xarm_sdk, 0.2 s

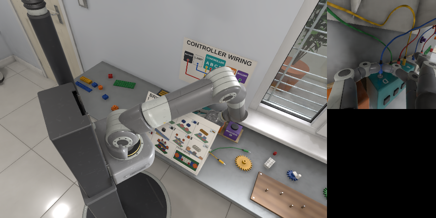R 556 60 43, -27 55 -79, -36 70 61, 2, tips 0 -15 158, 30 95 176, 0 10 160, -30 96 176. Base. Camera -70 -451 992, 39 56 -73, 85 -52 5
arm.set_servo_cartesian([555.8, 60.3, 43.5, 142.4, 0.7, -153.2])
arm.set_gripper_position(13)
arm.move_thumb(0.0, -15.2, 158.1)
arm.move_index(30.3, 95.5, 175.8)
arm.move_middle(0.0, 10.4, 160.4)
arm.move_ring(-30.3, 95.9, 175.7)
base.move(0.0, 0.0, 0.0)

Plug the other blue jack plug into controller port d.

arm.set_servo_cartesian([560.3, 61.4, 43.3, 142.4, 0.7, -153.1])
arm.set_gripper_position(0)
arm.move_thumb(0.0, 1.6, 147.2)
arm.move_index(30.3, 95.1, 176.0)
arm.move_middle(0.0, -16.6, 140.5)
arm.move_ring(-30.3, 95.6, 175.8)
base.move(0.1, 0.1, 0.0)
